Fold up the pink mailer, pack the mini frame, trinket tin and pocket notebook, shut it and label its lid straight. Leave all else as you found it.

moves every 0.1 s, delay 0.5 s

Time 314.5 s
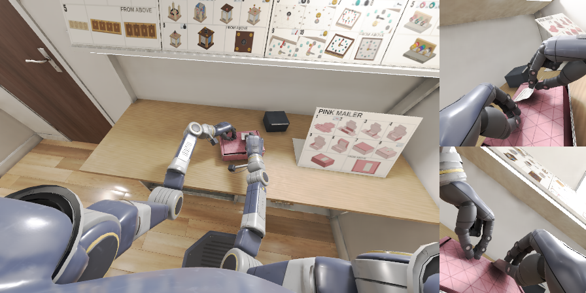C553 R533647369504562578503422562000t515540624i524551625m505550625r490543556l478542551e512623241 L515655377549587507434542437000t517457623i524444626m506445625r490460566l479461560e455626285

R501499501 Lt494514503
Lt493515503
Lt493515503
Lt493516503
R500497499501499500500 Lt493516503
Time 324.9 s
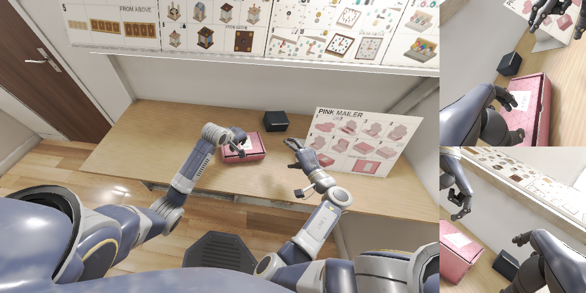C553 R574639341483570570483428568096t515488623i523605625m506606626r490540566l479539560e535633237 L514642351504598518437517424043t515481624i524424625m506423625r490460566l478461560e452633266

L470490479507479497500t500521499i500479499m500479500
L488496491503491499500i500485499
Li500492499
L501500500500500501500
Lt500501500m500499500
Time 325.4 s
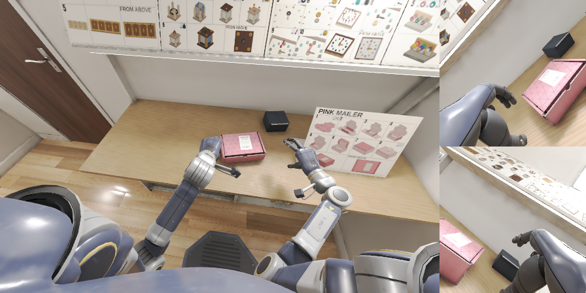C553 R574639341483570570483428568096t515488623i523605625m506606626r490540566l479539560e535633237 L489633336498592539489538408065t515493624i524414625m506413625r490460566l478461560e441634238

hold
hold
L499500499
hold
hold
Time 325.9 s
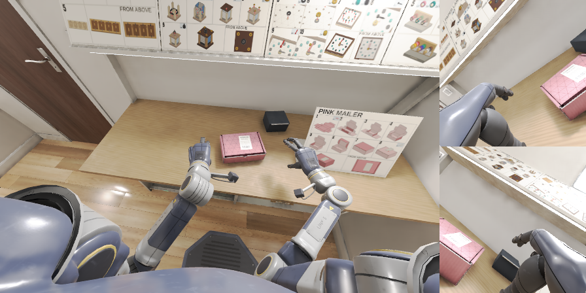C554 R574640341483570570483428568096t515488623i523605625m506606626r490540566l479539560e535633236 L484631332495590543502543410096t515512623i524394624m506394625r490460566l478461560e439633236

hold
hold
hold
hold
hold
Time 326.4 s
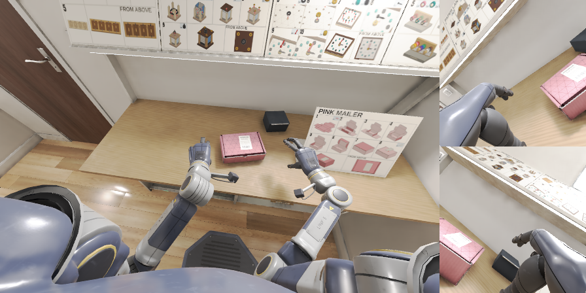C553 R574639341483570570483428568096t515488623i523605625m506606626r490540566l479539560e535633237 L484631332494590542502543410096t515512623i524394624m506394625r490460566l478461560e439633236

hold
hold
hold
hold
hold
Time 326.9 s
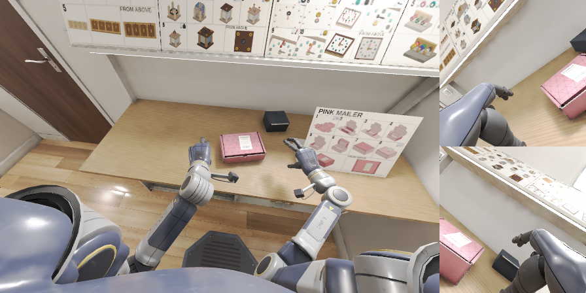C553 R574639341483570570483428568096t515488623i523605625m506606626r490540566l479539560e535633237 L484631332494590542502543410096t515512623i524394624m506394625r490460566l478461560e439633236

done
